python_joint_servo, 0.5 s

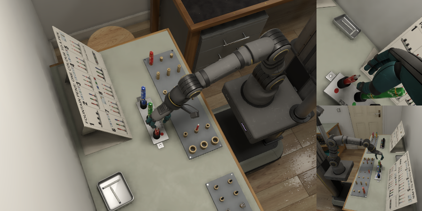R joints -7 10 -3 92 -4 41 7, 554 44 984, -1 0 -100, 100 -1 -1, 28, tips 12 19 105, 18 60 105, 4 60 105. Torso joints 434. Base. Camera 776 476 2148, -19 -39 -90, -92 38 3
arm.servo_j([-0.125, 0.180, -0.049, 1.605, -0.065, 0.724, 0.121])
arm.gripper.move(0.028)
arm.move_thumb(0.012, 0.019, 0.105)
arm.move_index(0.018, 0.060, 0.105)
arm.move_middle(0.004, 0.060, 0.105)
torso.move(0.434)
base.move(0.000, 0.000, 0.000)

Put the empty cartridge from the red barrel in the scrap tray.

arm.servo_j([-0.126, 0.210, -0.048, 1.574, -0.065, 0.721, 0.123])
arm.gripper.move(0.032)
arm.move_thumb(0.012, 0.014, 0.105)
arm.move_index(0.016, 0.066, 0.106)
arm.move_middle(0.004, 0.054, 0.101)
